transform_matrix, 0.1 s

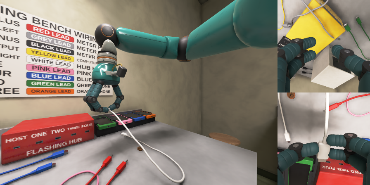R 448 -181 127, 0 0 -100, -20 98 0, 10, tips 0 -15 129, 12 12 130, -12 13 131. L 336 436 235, 19 9 -98, -44 90 0, 24, tips 0 21 146, 12 -20 147, -12 -20 147. Base. Head -42 0. Camera 166 -60 189, 74 -67 0, -67 -74 0
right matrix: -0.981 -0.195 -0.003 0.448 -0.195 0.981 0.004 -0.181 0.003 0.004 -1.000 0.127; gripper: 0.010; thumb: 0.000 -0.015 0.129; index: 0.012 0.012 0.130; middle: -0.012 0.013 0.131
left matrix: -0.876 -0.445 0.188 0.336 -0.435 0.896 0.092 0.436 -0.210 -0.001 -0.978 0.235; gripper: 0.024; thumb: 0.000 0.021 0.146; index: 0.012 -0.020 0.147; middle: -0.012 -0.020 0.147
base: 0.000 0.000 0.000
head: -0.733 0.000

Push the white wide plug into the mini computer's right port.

right matrix: -0.981 -0.195 -0.004 0.448 -0.195 0.981 0.004 -0.181 0.003 0.005 -1.000 0.127; gripper: 0.000; thumb: 0.000 -0.009 0.125; index: 0.012 0.008 0.128; middle: -0.012 0.007 0.128
left matrix: -0.875 -0.445 0.189 0.336 -0.435 0.896 0.092 0.436 -0.210 -0.001 -0.978 0.235; index: 0.012 -0.019 0.147
base: 0.000 0.000 0.002
head: -0.731 0.000
